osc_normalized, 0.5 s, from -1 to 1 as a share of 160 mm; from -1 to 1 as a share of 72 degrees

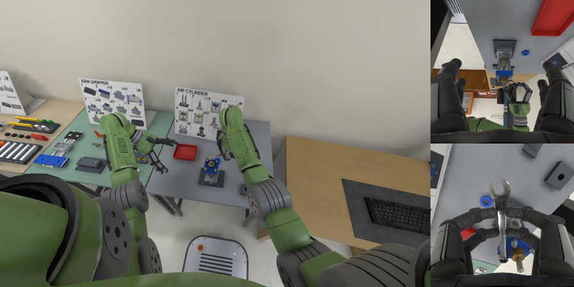R 532 18 151, -1 2 -100, -87 -50 0, 10, tips 18 -14 130, 18 12 130, -18 12 130, -18 -12 130. L 449 281 201, 0 -65 -76, 100 0 0, 126, tips 18 74 147, 18 -74 147, -18 -74 147, -18 74 147. Base. Camera 106 12 827, 58 8 -81, 14 -99 0

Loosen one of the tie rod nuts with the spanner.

[0.002, 0.004, -0.031, 0.000, 0.000, 0.000, 1.00, 0.000, 0.000, 0.000, 0.000, 0.000, 0.000, 0.000, 0.000, 0.000, 0.000, 0.000, 0.000, 0.000, 0.000, 0.000, 0.000, 0.000, 0.000, -1.00, 0.000, 0.000, 0.000, 0.000, 0.000, 0.000, 0.000, 0.000, 0.000, 0.000, 0.000, 0.000, 0.000, 0.000, 0.000]
